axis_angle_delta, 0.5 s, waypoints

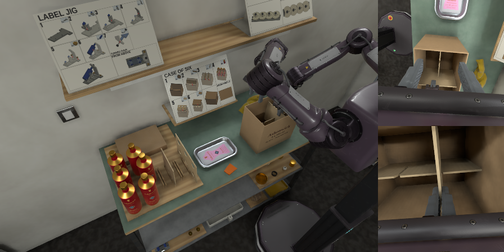R 468 -13 204, -1 -1 -100, 1 -100 1, 3. L 483 189 411, -1 0 -100, 100 1 -1, 60. Base. Camera -192 861 1214, 61 -27 -75, -44 -90 -4

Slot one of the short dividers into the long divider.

right position: 0.0 0.0 -1.3; gripper: 0.0
left position: 0.0 0.0 0.0; rotation: 1.00 0.00 0.00 0.1
base: 0.0 0.0 0.0
